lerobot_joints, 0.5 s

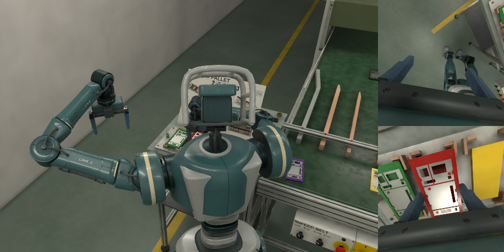R joints 70 21 -72 84 -111 98 101, 502 -81 58, 1 -2 -100, -67 -74 1, 75. L joints 132 67 -98 113 -61 111 -129, 343 304 331, -1 0 -100, 0 -100 0, 110. Torso joints 455. Base. Camera -735 284 1121, 77 -20 -60, -26 -96 -1
{"right_j1.pos": 69.7, "right_j2.pos": 21.1, "right_j3.pos": -72.3, "right_j4.pos": 84.0, "right_j5.pos": -110.9, "right_j6.pos": 98.1, "right_j7.pos": 100.5, "right_grip.pos": 68, "left_j1.pos": 132.4, "left_j2.pos": 67.0, "left_j3.pos": -98.4, "left_j4.pos": 113.4, "left_j5.pos": -61.2, "left_j6.pos": 111.2, "left_j7.pos": -129.3, "left_grip.pos": 100, "t1.pos": 455.3, "forward.pos": 0.0, "left.pos": 0.0, "turn_left.pos": 0.0}

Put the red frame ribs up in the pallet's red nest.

{"right_j1.pos": 68.9, "right_j2.pos": 21.4, "right_j3.pos": -72.8, "right_j4.pos": 83.4, "right_j5.pos": -111.6, "right_j6.pos": 96.9, "right_j7.pos": 99.8, "right_grip.pos": 59, "left_j1.pos": 132.4, "left_j2.pos": 67.1, "left_j3.pos": -98.4, "left_j4.pos": 113.4, "left_j5.pos": -61.2, "left_j6.pos": 111.2, "left_j7.pos": -129.3, "left_grip.pos": 100, "t1.pos": 455.3, "forward.pos": 0.0, "left.pos": 0.0, "turn_left.pos": 0.0}
